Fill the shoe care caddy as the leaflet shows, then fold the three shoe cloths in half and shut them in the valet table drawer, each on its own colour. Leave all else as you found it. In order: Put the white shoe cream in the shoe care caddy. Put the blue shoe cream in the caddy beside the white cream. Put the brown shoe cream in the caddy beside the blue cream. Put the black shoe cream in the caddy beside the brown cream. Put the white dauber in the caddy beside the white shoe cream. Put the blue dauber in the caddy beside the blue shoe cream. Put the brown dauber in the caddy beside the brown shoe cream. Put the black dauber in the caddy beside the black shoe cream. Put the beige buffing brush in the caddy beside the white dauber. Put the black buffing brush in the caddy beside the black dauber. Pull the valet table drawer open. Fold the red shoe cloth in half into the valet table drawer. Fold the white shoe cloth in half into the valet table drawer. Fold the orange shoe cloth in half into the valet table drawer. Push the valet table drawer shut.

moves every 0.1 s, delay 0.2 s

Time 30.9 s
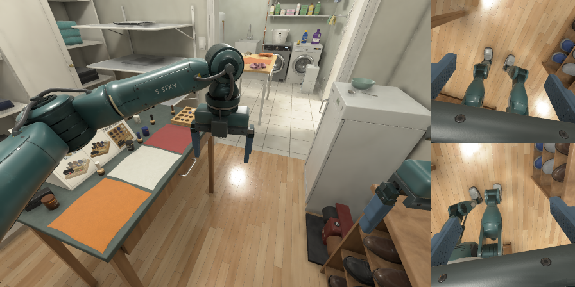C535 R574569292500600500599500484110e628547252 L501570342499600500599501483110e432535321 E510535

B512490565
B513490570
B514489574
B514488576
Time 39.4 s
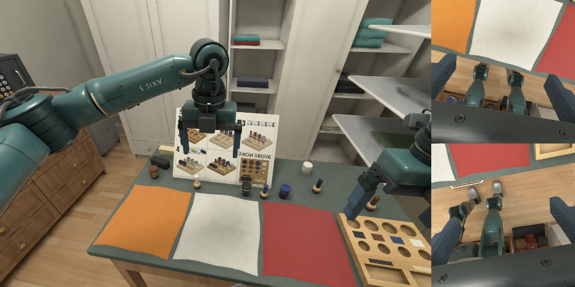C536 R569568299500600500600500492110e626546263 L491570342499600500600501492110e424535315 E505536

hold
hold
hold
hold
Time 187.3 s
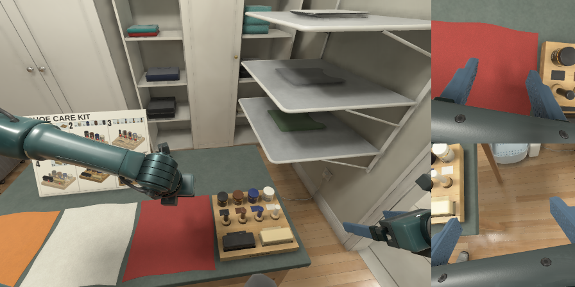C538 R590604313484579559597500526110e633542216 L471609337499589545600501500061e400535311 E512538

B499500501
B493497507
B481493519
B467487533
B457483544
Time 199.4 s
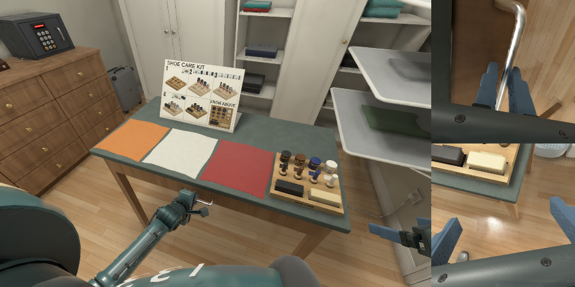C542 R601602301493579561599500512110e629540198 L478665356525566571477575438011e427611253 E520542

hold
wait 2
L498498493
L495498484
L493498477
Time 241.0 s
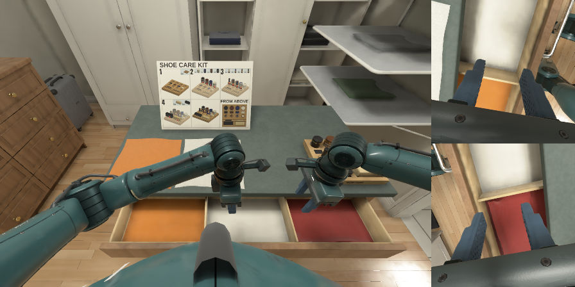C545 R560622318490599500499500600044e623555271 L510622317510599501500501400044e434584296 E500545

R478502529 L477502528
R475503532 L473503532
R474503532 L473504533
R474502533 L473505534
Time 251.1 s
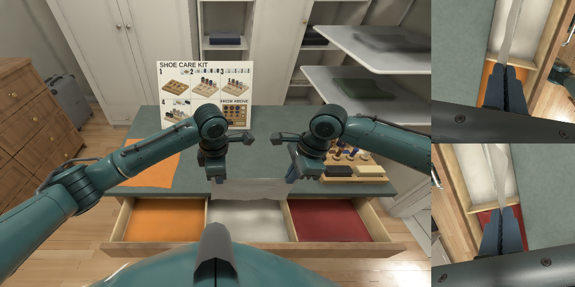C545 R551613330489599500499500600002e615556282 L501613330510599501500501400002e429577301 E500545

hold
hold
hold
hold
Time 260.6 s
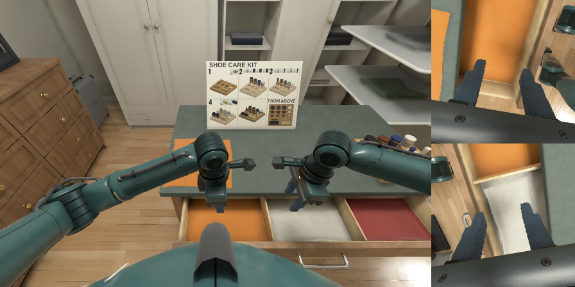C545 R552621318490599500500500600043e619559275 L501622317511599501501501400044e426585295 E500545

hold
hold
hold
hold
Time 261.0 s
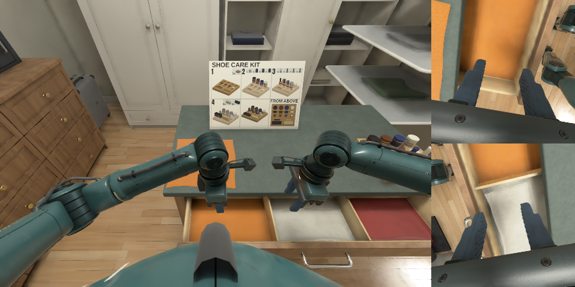C545 R552621318490599500500500600043e619559275 L501622317511599501501501400044e426585295 E500545

R494501507 L493501508
R488502516 L486502517
R480502526 L479503526
R474502532 L476504532
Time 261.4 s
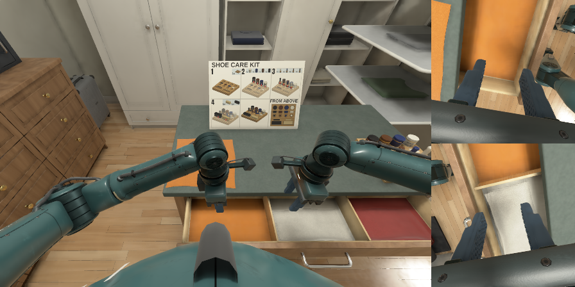C545 R551621320489599500500500600043e618559277 L500622319510599501500501400044e425584295 E500545

R471503535 L474503535
R472505536 L473503536
R472505537 L471503537500499500500
R472504538 L470504537
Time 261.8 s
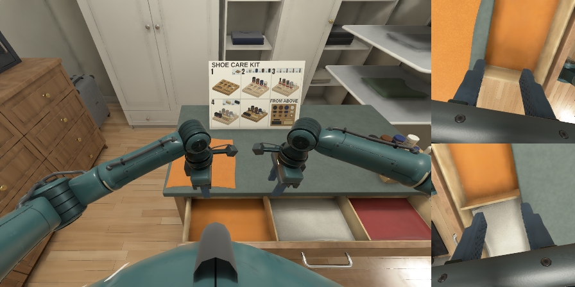C545 R540622333490599500500500600043e607563288 L490623332511599501500501400044e420581296 E500545

R472504540501499500500 L470504537
R472504540 L471504537
R472504539 L472503537
R471505537 L473504537
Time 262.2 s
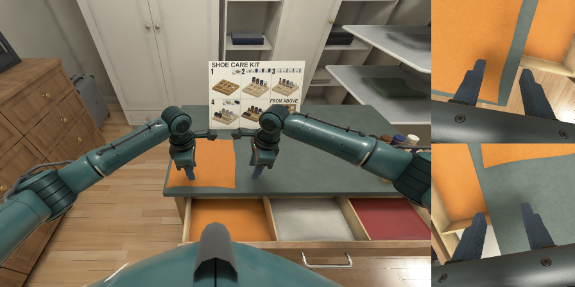C545 R528624349490599500499500600043e590565300 L477625348511599501501500400044e416577297 E500545

R475509533 L477507533
R480512528 L481510527
R488516523 L487515522
R493520518 L493519518
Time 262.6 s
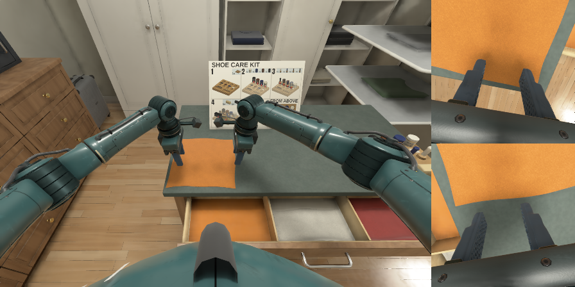C545 R516627365490599499498500600043e570564308 L466627364511599500501500400044e418572301 E500545

R496520513 L496519513
R497516510 L498515509
R499510506500500500500 L499509505
hold
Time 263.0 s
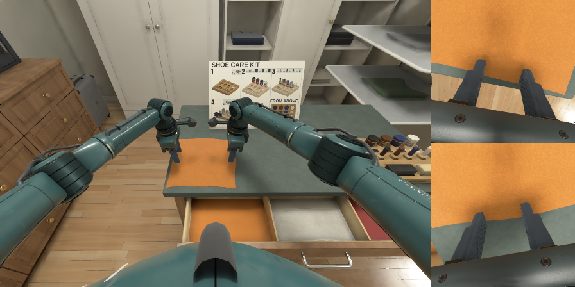C545 R512634373490599500499500600043e554564309 L461635371511599500501500400044e425571303 E500545

hold
hold
hold
hold
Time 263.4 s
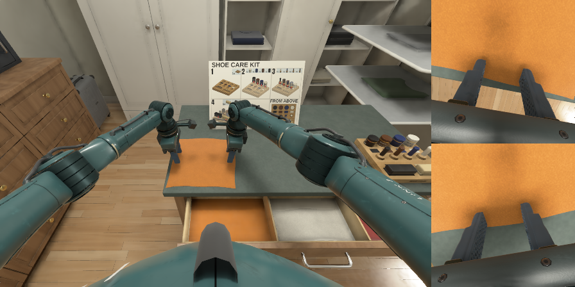C545 R511637375489599500498500600043e550564309 L461637373511599501501501400044e427571304 E500545

R500506498 L500506502
R500512497 L499512504
R499512498 L500512503
R499508499 L500508502
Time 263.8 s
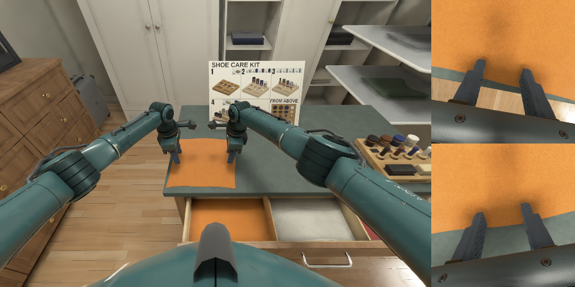C545 R511639374490599500499500600043e550565309 L461639374511599501501501400044e427571304 E500545

R499506499 L499506501
R499505500 L499505500
R500503500 L500503500
hold
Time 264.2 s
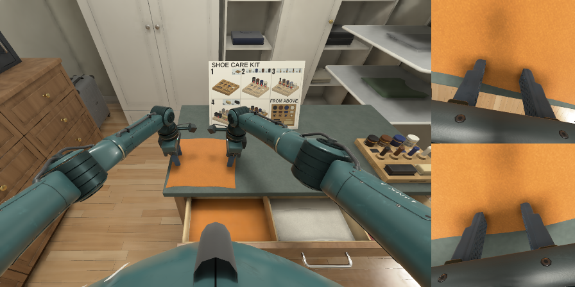C545 R511642374490599500499500600043e547566308 L461642374511599501501501400044e431571305 E500545

L500502500
hold
R500502500500500500494 L500502500499500500494
hold
hold
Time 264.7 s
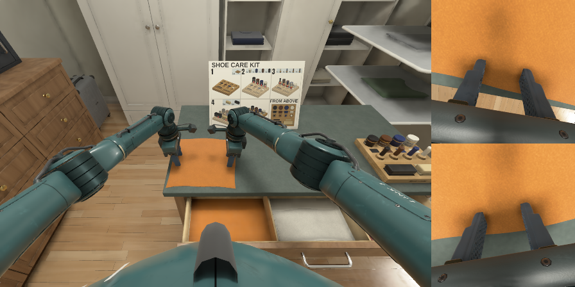C545 R511642374490599500499500600044e547566308 L461643374510599501501501400044e431572305 E500545

hold
R500502500500500500494 L500502500500500500494
hold
hold
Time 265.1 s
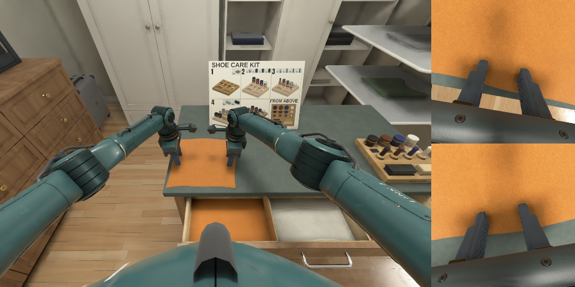C545 R511642374490599500498500600034e547566308 L461643375510599501501501400033e432571305 E500545

hold
R500502500500500500494 L500502499500500500494
hold
hold
hold
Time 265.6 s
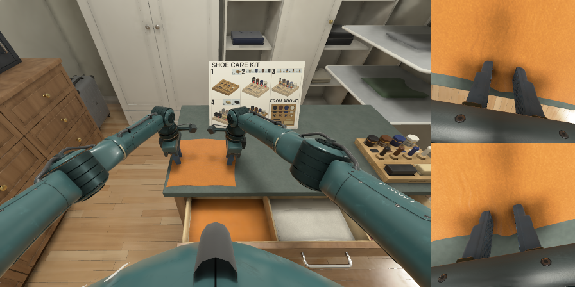C545 R511642374490599500498500600027e547566308 L461643374510599501501501400026e431571305 E500545

R500502500500500500494 L499502500499499500495
hold
L499502500500500500500
hold
hold
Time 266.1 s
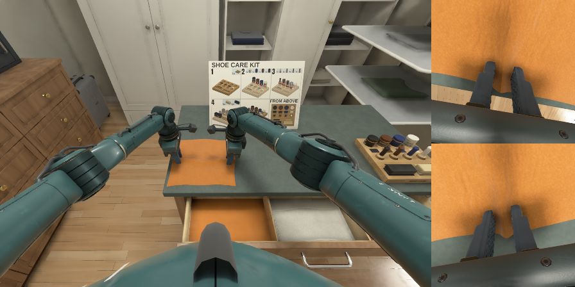C545 R511642374490599500498500600021e547566308 L461643374510599501502500400022e432571305 E500545

hold
R501502501500500500494 L499502500500500500494
hold
hold
R500502500
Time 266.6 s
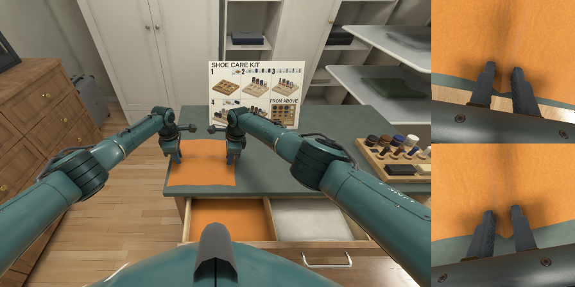C545 R511642374490599500498500600018e547566308 L461643374510599501501501400019e431571305 E500545

R500502500500500500495 L499502500499500500494
hold
hold
hold
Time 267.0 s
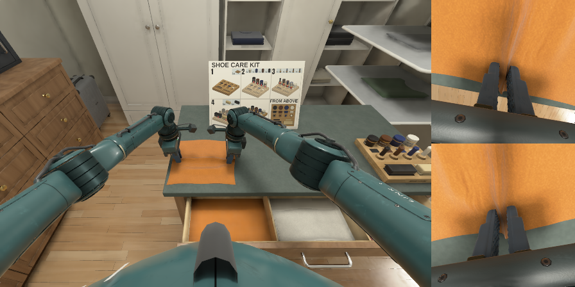C545 R511642374490599500498500600011e547566308 L461642375511599501501501400010e431571305 E500545

R501502500500500500496 L500502499500500500497
hold
R501503500500500500503 L499502500500500500503
hold
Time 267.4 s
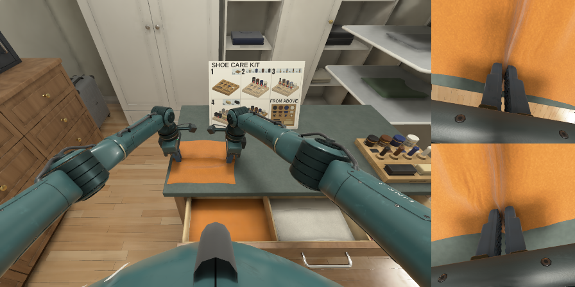C545 R511642374490599500498500600004e547566308 L461642374511599501501501400004e431571305 E500545

R501502500500500500495 L499502500500499501495
hold
L499502499499500500500
hold
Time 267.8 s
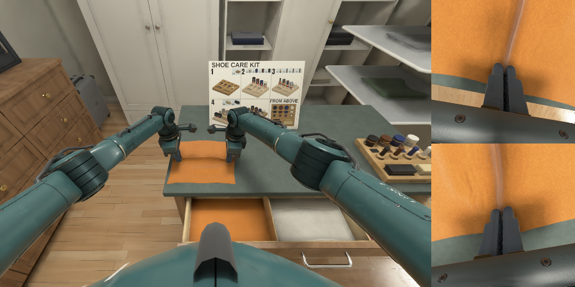C545 R511642374489599500498500600002e547566308 L461642375510599501502501400002e431571305 E500545

hold
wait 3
R501495499 L499494498
R502487499 L499486497
R501481499 L500481497
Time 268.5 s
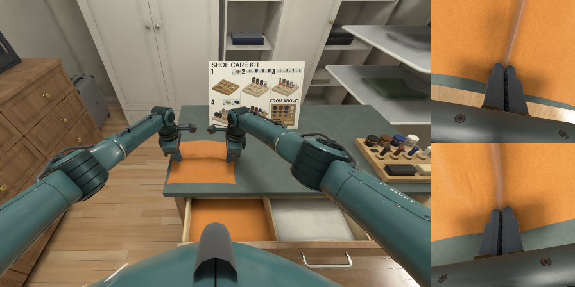C545 R511642374489599500498500600002e547566308 L461642374511599501502501400002e431571305 E500545

R501480499e515492504 L500481497
R501480499e513491504 L500481498
R500480498e511492503 L500481498
R500480497 L500480497
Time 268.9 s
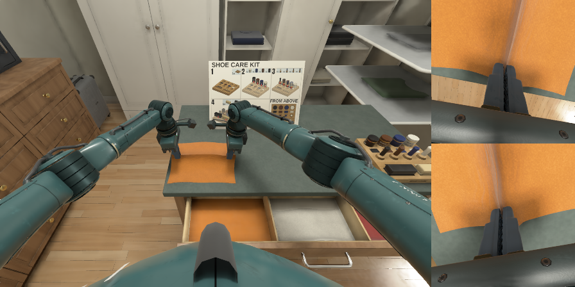C545 R511635373490599500498499600002e554564309 L461635373511599501502501400002e426571304 E500545

R500479497 L500479496
R500478496 L500477495
R500476496 L500476494
R499475494 L500477494
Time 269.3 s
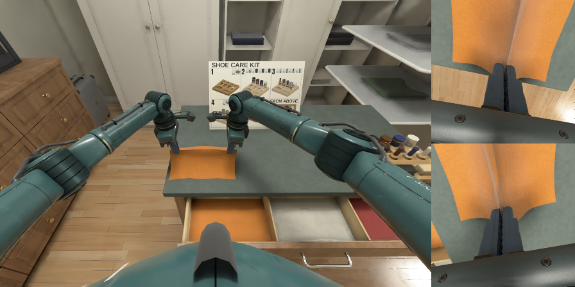C545 R511626372490599500498500600002e559562310 L461627372511599501502500400002e422569304 E500545

R500476492 L500478493e489492500
R500479489 L500479490
R502481485 L502480485
R504486475 L504485476
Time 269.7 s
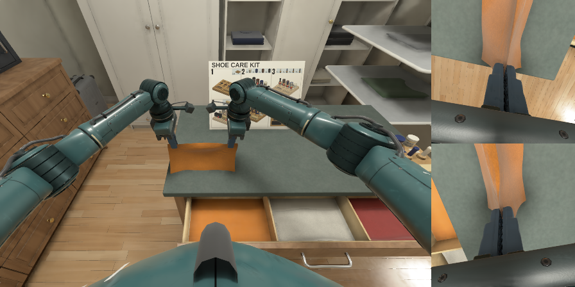C545 R511616369490599500498499600002e564558311 L461617369511599501502501400002e418567304 E500545

R507492466e531502493 L505491467
R509496461 L507496461
R511498458 L509499459
R512501457 L511501457
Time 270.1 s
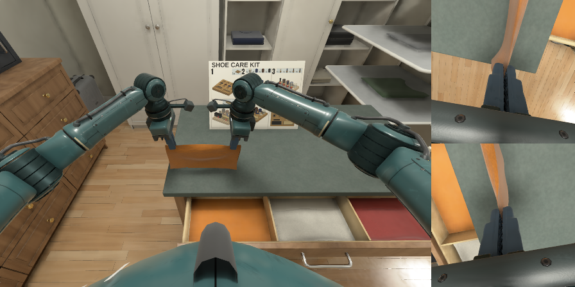C545 R513609359490599501498499600002e575558309 L462609359510599501502501400002e411567301 E500545

R513503458 L513502457
R517503461 L517503460
R522504466 L523503467
R529507478 L530506479
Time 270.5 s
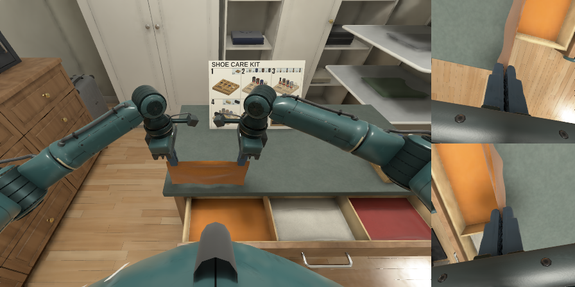C545 R518609341489599501498499600002e588561303 L467609340511599501502501400002e405572294 E500545

R533509490 L533508490
R528508496 L528507496
R521505499 L520504498
R510502500 L510502499
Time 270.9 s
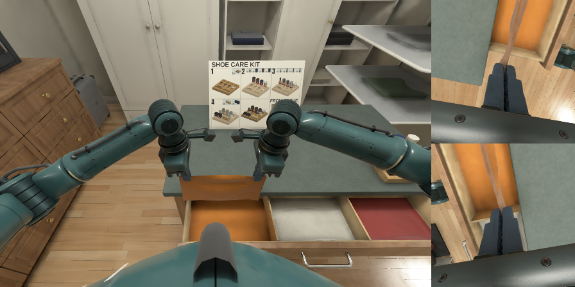C545 R529611331489599500498500600002e601562294 L479611330510599500502500400002e410577295 E500545

R503501500
hold
L500500500
hold
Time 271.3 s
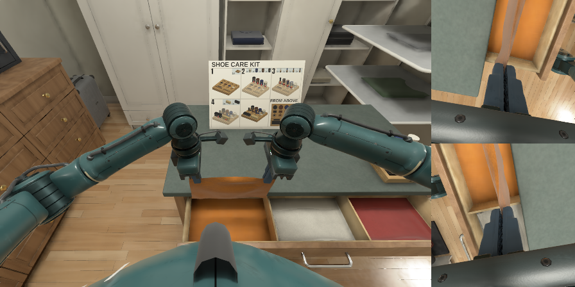C545 R535612330489599500498500600002e605561291 L485613330510599500502500400002e415577296 E500545

hold
hold
hold
hold
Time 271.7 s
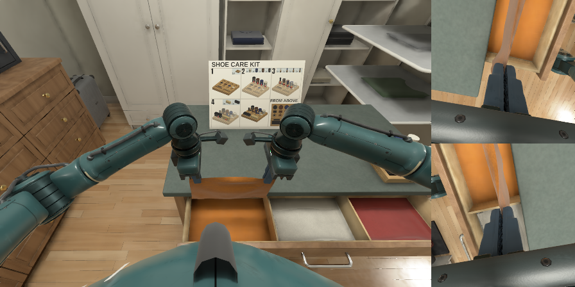C545 R535612330490599500498500600002e605561291 L485613330511599500502500400002e415578296 E500545

hold
hold
hold
hold
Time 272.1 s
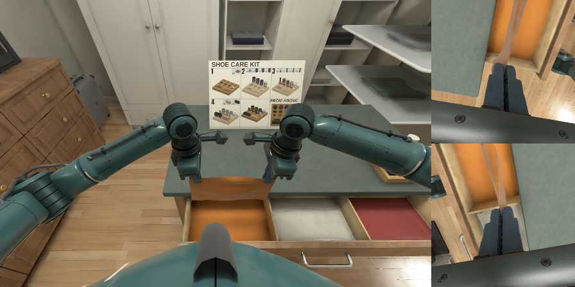C545 R535612330490599500498500600002e605561291 L485613330511599500502500400002e415577296 E500545

hold
hold
hold
hold
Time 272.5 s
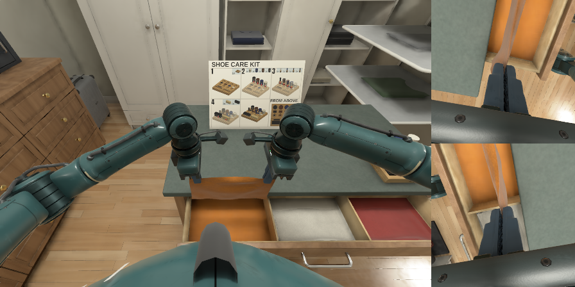C545 R535612330490599500498500600002e605561291 L485613330511599500502500400002e415577296 E500545

hold
hold
hold
hold
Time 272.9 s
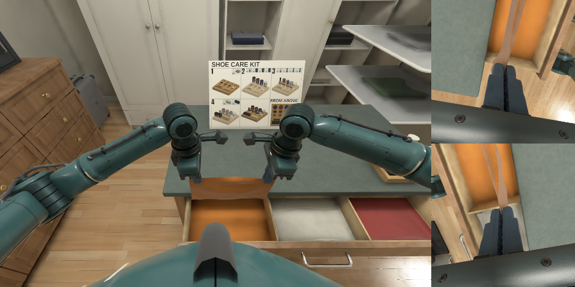C545 R535612330490599500498500600002e605561291 L485613330511599500502500400002e415577296 E500545

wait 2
R500509501 L500509501
R500519502 L500519502
R501525503 L500525502
R501526503 L500526503
R501528503e497507498 L500528503
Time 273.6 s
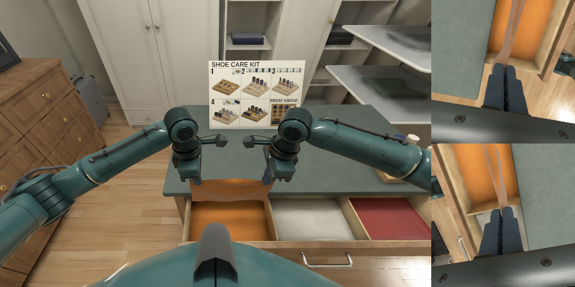C545 R535616331490599500498500600002e604563291 L485617330510599500502500400002e415579295 E500545

R501529503 L500528503
R501529504 L500528503
R501528503 L500528503
R501525503 L501525503
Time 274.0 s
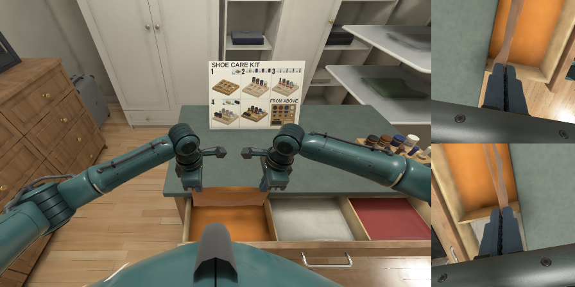C545 R535629332490599500498500600002e603567290 L485629332511599500502500400002e416583293 E500545

R501522501 L501522502
R501517500 L500518500
R500513497 L500514497
R499510493 L500511493
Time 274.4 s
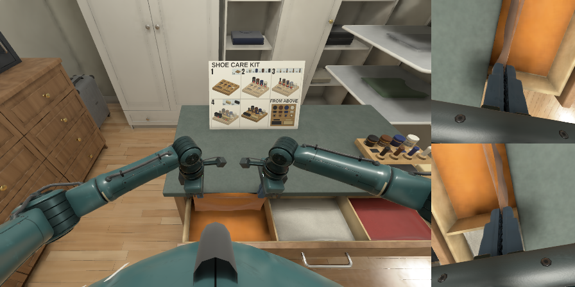C545 R536640333490599500498500600002e601571289 L485640333510599500502500400002e417586291 E500545

R500508489 L500508489
R500509487 L500508486
R500511487 L500510487
R500512488 L500511488
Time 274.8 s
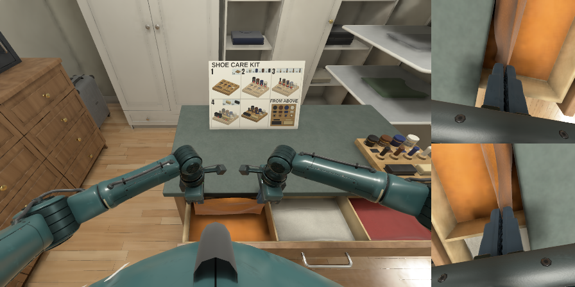C545 R536645331490599500498500600002e601573287 L485645330511599500502500400002e417588288 E500545

R499513488 L500513487
R500513489 L500513487
R500513488 L499514488
R500513488 L499513488
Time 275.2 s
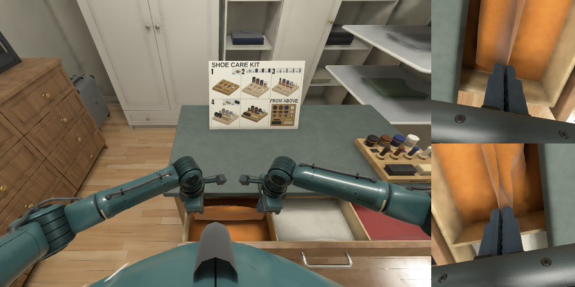C545 R535650325490599500498500600002e602576285 L485650324511599500502500400002e416590285 E500545

R500513488 L500513488
R500513487 L500513488
R500512487 L500513488
R500512488 L500512487
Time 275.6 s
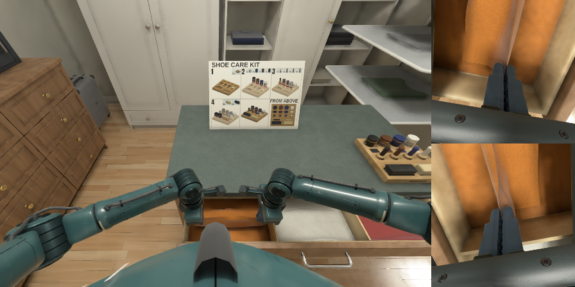C545 R535656320490599500498500600002e602578282 L485656319511599500502500400002e415593282 E500545

R500512488 L500512487
R500512488 L500513487
R500512489 L500512488
R501511490 L500511490
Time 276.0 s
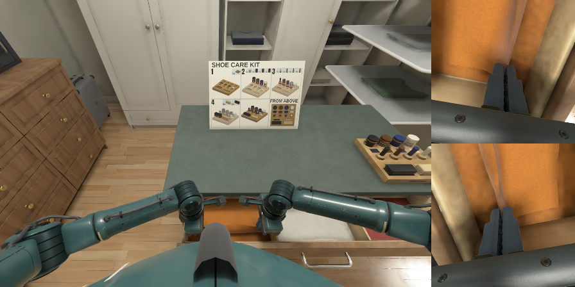C545 R535662314490599500498500600002e602580279 L485662313511599500502500400002e414595278 E500545

R501510492 L500510492
R500510494 L500510494
R500509495 L500509496
R500505497 L500505498
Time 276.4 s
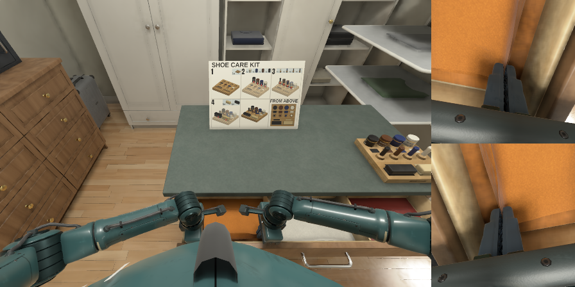C545 R536666310489599500498500600002e602582277 L485667309511599500502500400002e414597275 E500545

hold
hold
hold
R500500501500500500515 L500503501500500500514
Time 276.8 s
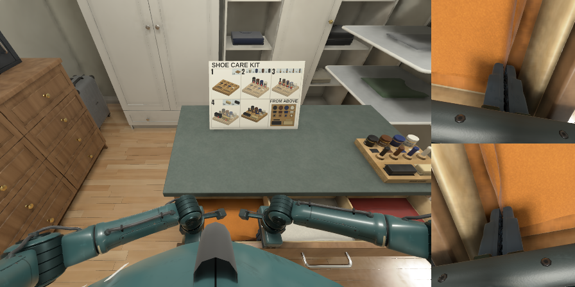C545 R535669309489599500498500600002e602583277 L485669308511599501502500400002e414597275 E500545

R500500502500500500508 L500503501500500500508
R500500503 L501501502
R500500502 L500499502
hold
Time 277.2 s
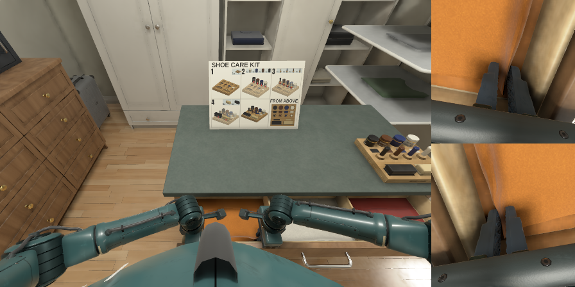C545 R536669309490599500498500600011e602583276 L485669308511599500502500400014e414597275 E500545

hold
hold
R500499500 L500499500
R500494500e502495503 L500494500
R500489500 L500489500
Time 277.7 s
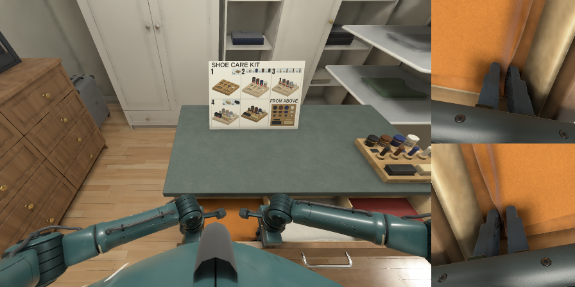C545 R536669310490599500498500600010e602583277 L485669308511599500502500400010e414597275 E500545

R501487500 L500487500
R500487499 L500486500
R500486500 L500486500
R501485500 L499486500
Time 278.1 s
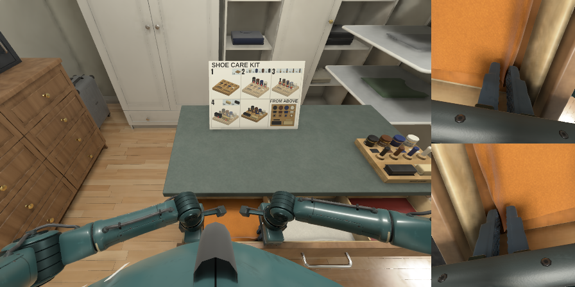C545 R536664309489599500498500600010e603581277 L485664308511599501502500400010e413597275 E500545

R501483501 L499484500
R500480501 L501480501e496494507
R500474502 L501474502e496492510
R500468503500500500503 L501469502500500500503
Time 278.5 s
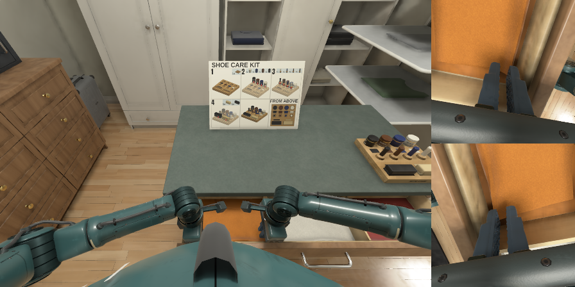C545 R536657310489599500498500600010e605579278 L485657308511599501502500400010e412595276 E500545

R499465503 L500466503
R500466503500500500516 L499467502500500500516
R500470503 L499470502
R500472502499500500517 L499471503500500501517
